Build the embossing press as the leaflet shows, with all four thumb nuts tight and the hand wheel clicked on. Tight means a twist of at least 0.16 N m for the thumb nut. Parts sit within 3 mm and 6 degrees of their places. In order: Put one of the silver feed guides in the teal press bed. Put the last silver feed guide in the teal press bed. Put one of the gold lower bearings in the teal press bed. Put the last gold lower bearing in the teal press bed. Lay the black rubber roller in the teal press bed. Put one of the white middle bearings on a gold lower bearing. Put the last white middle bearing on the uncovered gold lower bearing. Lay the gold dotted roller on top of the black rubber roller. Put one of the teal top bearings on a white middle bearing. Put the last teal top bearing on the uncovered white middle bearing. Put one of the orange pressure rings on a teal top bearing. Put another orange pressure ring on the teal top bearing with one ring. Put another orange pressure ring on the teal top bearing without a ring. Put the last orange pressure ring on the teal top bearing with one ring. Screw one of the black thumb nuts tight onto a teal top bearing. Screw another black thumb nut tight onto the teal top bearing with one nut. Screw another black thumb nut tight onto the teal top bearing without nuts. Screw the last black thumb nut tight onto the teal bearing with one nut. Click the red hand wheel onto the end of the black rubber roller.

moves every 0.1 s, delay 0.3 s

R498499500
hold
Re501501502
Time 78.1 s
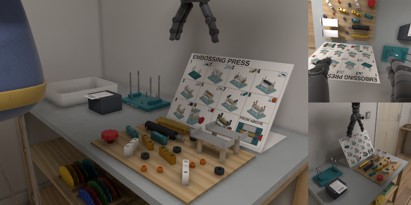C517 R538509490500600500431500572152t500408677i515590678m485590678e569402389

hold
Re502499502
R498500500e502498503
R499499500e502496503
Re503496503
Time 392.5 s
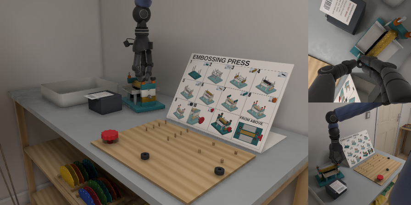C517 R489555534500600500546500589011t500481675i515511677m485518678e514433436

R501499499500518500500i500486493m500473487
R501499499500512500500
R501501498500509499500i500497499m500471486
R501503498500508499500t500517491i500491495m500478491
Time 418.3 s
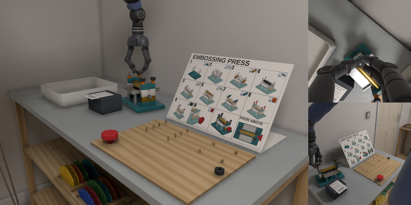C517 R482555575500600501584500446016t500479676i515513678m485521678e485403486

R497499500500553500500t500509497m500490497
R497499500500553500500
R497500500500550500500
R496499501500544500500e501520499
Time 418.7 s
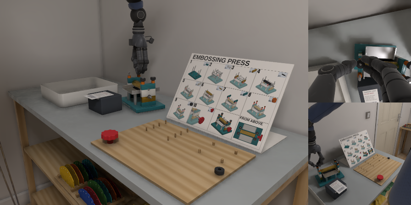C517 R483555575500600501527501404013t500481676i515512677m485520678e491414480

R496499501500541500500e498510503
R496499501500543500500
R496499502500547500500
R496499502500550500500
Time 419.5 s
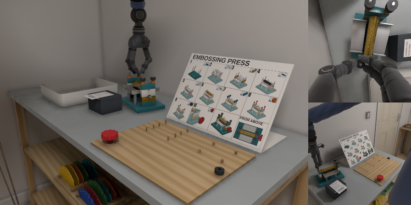C517 R484555574501600500407501464012t500482676i515512677m485520679e494430474

R497499504500549500500
R497499504500549500500
R498499504501548499500
R498499504501548499500i500497499
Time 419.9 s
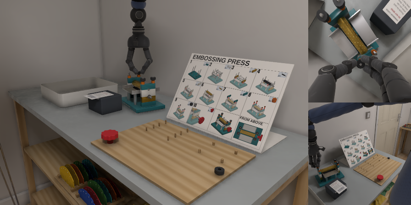C517 R483555573500600500412500547012t500481676i515512677m485520678e494438471

R499499503500548500500e496513500
R499500503500548500500
R499499503500549499500
R499499502501549499500
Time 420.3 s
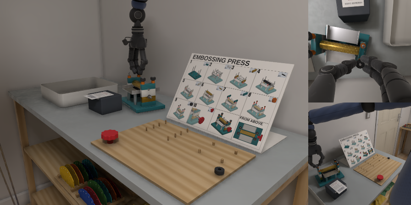C517 R482555574501600500458500591012t500480677i515511677m485519678e494445470

R500500502501548500500
R500499502500548500500e495510501
R499499501500547499500e496506502
R499499501500539499500e498501501
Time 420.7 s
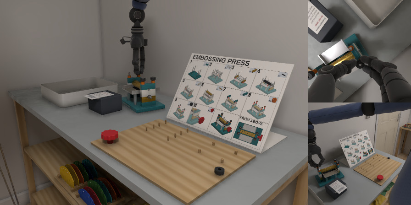C517 R482555574500600500540500591012t500480677i515511677m485519678e492452469

R499499500500520500500t500511496i500498500
hold
hold
R500498500500500499500t500508497m500492497e500495501
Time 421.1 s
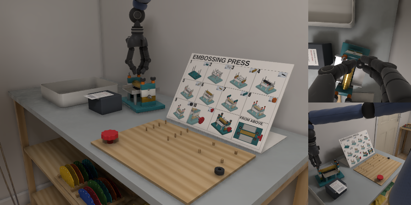C517 R482555575500600500581500558012t500480676i515511677m485519678e492453469

R500497500500496499500t500503499i500499500m500496499e501491503
R500495499500478500500t500499500i500501500m500501500e502488503
R500494499500459500500t500498500i500502500m500502500e502486503
R501494500500452499500t500497500i500503500m500503500e502483503
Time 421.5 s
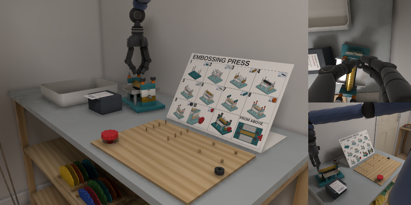C517 R482555575500600500582500557013t500481676i515512678m485520678e492451469

R500496500500451500500t500497499i500503499m500504500
R499498500500451500500m500502500
R499498501500451500500t500499500i500502499
R499499501500451500500t500501500i500501500
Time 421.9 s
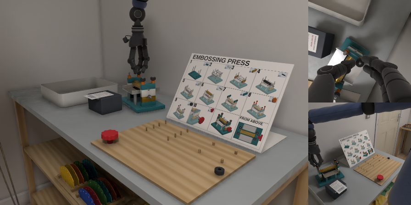C517 R482554574500600500527500596020t500477677i515516678m485523679e494445470

R499498501500451500500i500505500e499484507
R499498500500451500500
R499498500500451500500
R499499500500451500500i500502501m500499500
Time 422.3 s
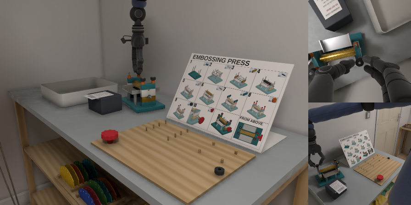C517 R483554575500600500453500588022t500476676i515518677m485523679e495438471

R499498501500451499500t500499501e497482508
R498498501500450500500t500499500
R498498501500451500500
R499498501500450500500e495482509
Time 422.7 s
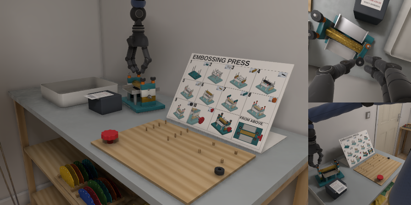C517 R483554575500600500409500540024t500477676i515522678m485523679e494430473

R499498501500449500500
R498499500500449500500
R498499500500448500500e492481510
R499498501500448500500
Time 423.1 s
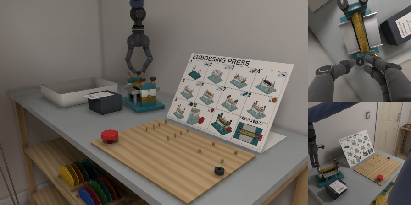C517 R483554575500600500406500465024t500476676i515523678m485522679e493422477

R498497501500449500500
R497498500500449500500e489478513
R498498500500447500500
R498498500500446500500
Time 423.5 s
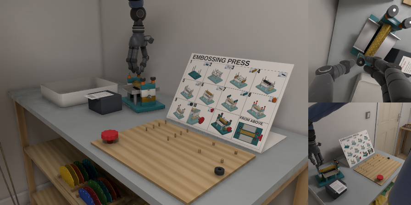C517 R483554575500600500461500408024t500476676i515523678m485522679e490412481

R498498500501447500500
R498498499501446500500
R498499499500444500500
R499498500500445500500
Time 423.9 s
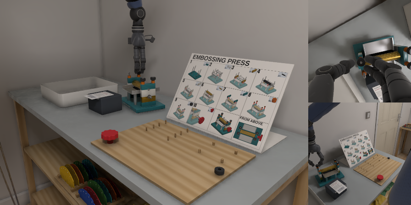C517 R482554575500600500541500409024t500476676i515522678m485522679e484401486

R498498499500450500500
R498498499500455500500
R499498500500471500500
R499499500500490500500
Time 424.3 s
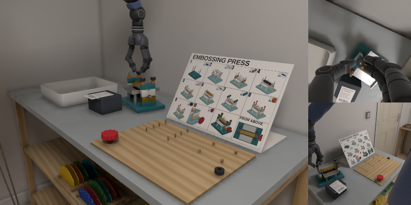C517 R482554575500600500595500469024t500476676i515522678m485522679e477391492

hold
hold
R499501500t500502501i500497500m500496500e505511498
R498504500t500504501i500495500m500494500e507515497
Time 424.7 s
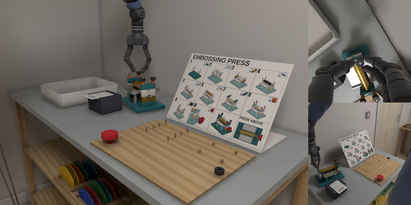C517 R482554575500600500600500504024t500476676i515522678m485522679e474389494

R498504500500505500500t500505500i500495500m500494500e511520494
R498502500500513500500t500501500i500494500m500494500e515523490
R499500500500528499500i500494500m500499499e517528488
R498500500500542499500i500494500
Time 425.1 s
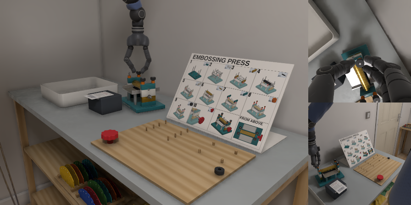C517 R482555575500600500600500501018t500478677i515518678m485519679e477393492

R498500501500549500500t500503499i500499499m500495498
R498499501500552500500t500507498i500497498m500492498
R497500500500554500500t500510496i500495497m500489497
R497499501500554500500t500510496i500493497m500489496
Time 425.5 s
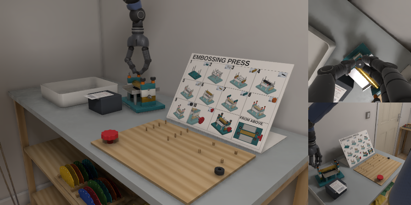C517 R482555575501600500585500447016t500478677i515513678m485520679e485403486

R498499501500554500500
R498499501500554500500
R497499501500551500500
R497499501500546500500e502520495
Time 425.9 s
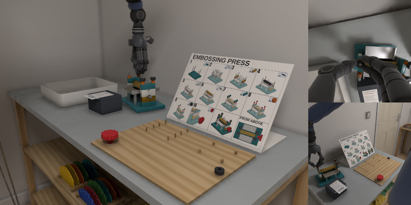C517 R483555575500600500528500404013t500481676i515514678m485518679e490414480

R497499501500542500500e500512498
R497499501500543500500
R497499502500547500500
R497499502500551500500e499521498
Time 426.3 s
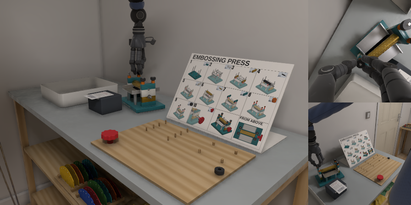C517 R483555575500600500449500414012t500481676i515513677m485518678e493422477

R497499502500552499500
R497499502501551499500
R497499502501550500500
R498499502500549500500
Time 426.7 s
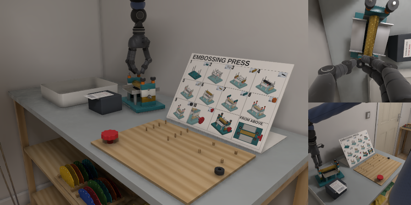C517 R483555574500600500407500463012t500481676i515514677m485518678e494430474

R498499503500549500500e497516499
R497499503500549500500
R498499502500549499500
R498499502500549499500
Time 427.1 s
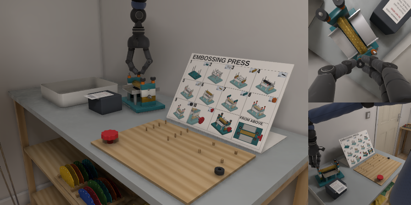C517 R483556574500600500407500537012t500480676i515513677m485517678e494438472

R498499502501550500500
R498499502501550500500
R499499502500549499500e495512501
R498499502500549499500
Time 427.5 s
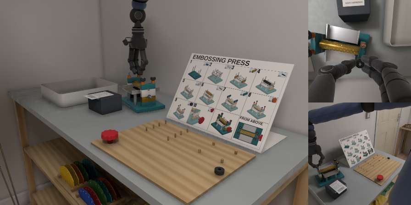C517 R482555574500600500458500591012t500480676i515513677m485516678e494446470

R498499501500549500500
R499499501500548500500i500496499m500492498
R498499501500547500500e496507502
R498499501500539499500e498500502
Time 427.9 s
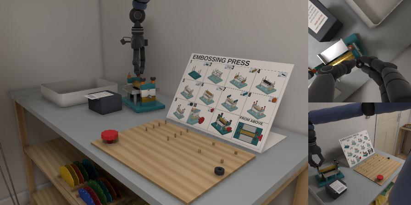C517 R482556574500600500540500592012t500479676i515512677m485516678e492452469

R498499500500521499500
hold
hold
R499498500t500508497m500493497e500495501
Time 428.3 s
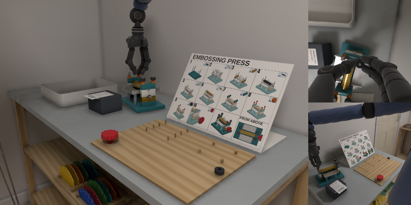C517 R482556575501600500581499558012t500480676i515513677m485516678e492453469

R499496500500496500500t500503499i500498499m500497499e501491502
R499495500500479500500t500499500i500501500m500501500e501489504
R499493500500461500500t500498500i500502500m500502500
R499493500500454500500t500497500i500503500m500503500
